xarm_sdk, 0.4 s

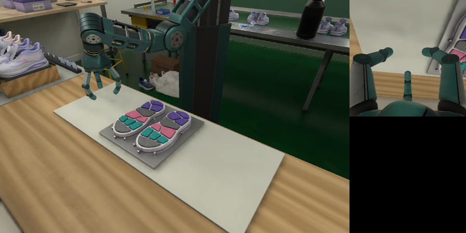R 199 -478 915, 0 0 -100, 95 31 0, 74, tips 0 -46 152, 39 22 152, -39 22 153. Base. Camera 934 -347 1300, -79 15 -59, 19 98 -1
arm.set_servo_cartesian([199.2, -477.8, 914.5, 179.9, 0.1, 108.0])
arm.set_gripper_position(423)
arm.move_thumb(0.0, -45.8, 152.2)
arm.move_index(38.6, 22.3, 152.4)
arm.move_middle(-38.8, 22.4, 152.8)
base.move(0.0, 0.0, 0.0)

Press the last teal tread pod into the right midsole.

arm.set_servo_cartesian([120.1, -523.4, 956.5, 180.0, -0.1, 98.2])
arm.set_gripper_position(457)
arm.move_thumb(0.0, -48.2, 152.2)
arm.move_index(42.0, 23.7, 152.3)
arm.move_middle(-42.1, 23.8, 152.8)
